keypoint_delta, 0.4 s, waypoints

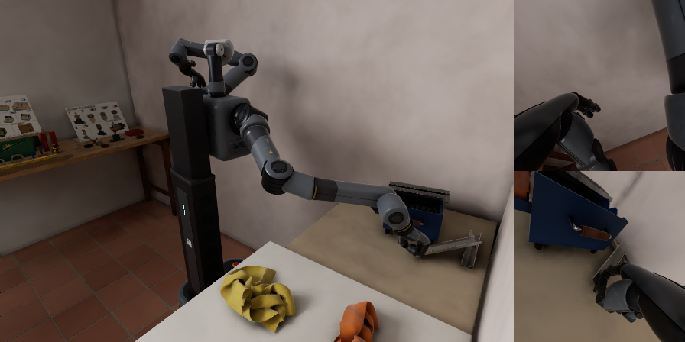R 469 639 790, -5 100 0, 98 5 18, 0, tips 35 77 94, 30 117 117, 6 40 65, -13 37 59. L -319 187 1613, -1 100 1, -49 0 -87, 96, tips 17 13 122, 29 -106 123, 6 -107 125, -18 -107 121. Base. Camera 1424, -1 37 93, 100 4 0

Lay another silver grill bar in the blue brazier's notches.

R502507463492499499492501498t500500500i499492503m500499501r500500500 L502499498500500501500500501t500500500 B500500500
